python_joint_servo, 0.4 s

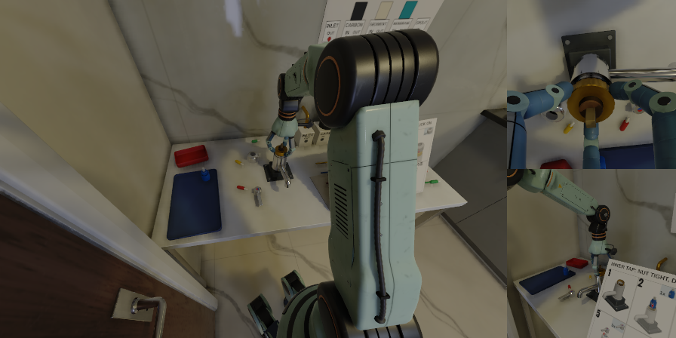R joints 25 20 91 5 59 -149, 454 -214 142, 1 0 -100, -51 86 0, 44, tips 0 -30 146, 25 15 146, -27 15 146. Torso joints 205. Base. Camera 43 169 632, 57 -35 -74, -52 -85 0
arm.servo_j([0.441, 0.351, 1.588, 0.092, 1.036, -2.592])
arm.gripper.move(0.044)
arm.move_thumb(0.000, -0.030, 0.146)
arm.move_index(0.025, 0.015, 0.146)
arm.move_middle(-0.027, 0.015, 0.146)
torso.move(0.205)
base.move(0.000, 0.000, 0.000)

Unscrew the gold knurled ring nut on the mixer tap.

arm.servo_j([0.440, 0.352, 1.589, 0.090, 1.033, -2.174])
arm.gripper.move(0.060)
arm.move_thumb(0.000, -0.039, 0.146)
arm.move_index(0.034, 0.020, 0.147)
arm.move_middle(-0.034, 0.019, 0.147)
